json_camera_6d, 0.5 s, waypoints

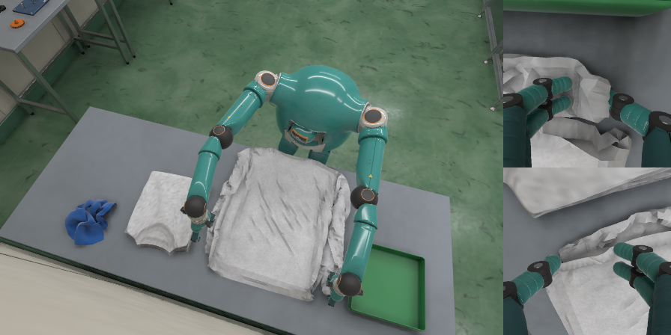R -191 250 1124, -3 51 86, 46 -75 47, 55, tips 0 -37 145, 12 36 147, -12 36 147. L 310 481 1107, 0 46 89, -28 85 -44, 27, tips 0 20 142, 12 -23 144, -12 -25 144. Base. Camera 1218, 1 -47 -88
{"right": {"position": [-0.191, 0.250, 1.124], "rotation": [-0.888, -0.408, 0.212, 0.459, -0.754, 0.469], "gripper": 0.055, "thumb": [0.000, -0.037, 0.145], "index": [0.012, 0.036, 0.147], "middle": [-0.012, 0.036, 0.147]}, "left": {"position": [0.310, 0.481, 1.107], "rotation": [0.960, 0.250, -0.127, -0.281, 0.853, -0.440], "gripper": 0.027, "thumb": [0.000, 0.020, 0.142], "index": [0.012, -0.023, 0.144], "middle": [-0.012, -0.025, 0.144]}, "base": [0.000, 0.000, 0.000]}

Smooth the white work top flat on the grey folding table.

{"right": {"position": [-0.192, 0.250, 1.124], "rotation": [-0.888, -0.408, 0.212, 0.459, -0.754, 0.470], "gripper": 0.056, "thumb": [0.000, -0.037, 0.145], "index": [0.012, 0.036, 0.147], "middle": [-0.012, 0.036, 0.147]}, "left": {"position": [0.312, 0.479, 1.108], "rotation": [0.960, 0.248, -0.129, -0.280, 0.857, -0.432], "gripper": 0.001, "thumb": [0.000, 0.007, 0.140], "index": [0.012, -0.009, 0.143], "middle": [-0.012, -0.010, 0.143]}, "base": [0.000, 0.000, 0.000]}
